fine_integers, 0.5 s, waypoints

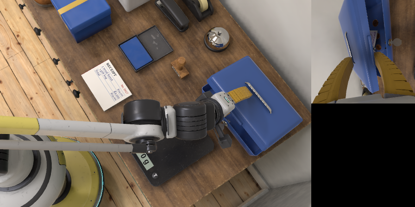R 668 -245 114, 71 2 -70, -70 -2 -71, 55. Camera 302 -364 1022, 18 24 -95, 84 -55 2
66828,-24508,11417,-17714,17305,-7261,5533

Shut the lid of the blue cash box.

64926,-24535,8616,-17774,17350,-7186,5462
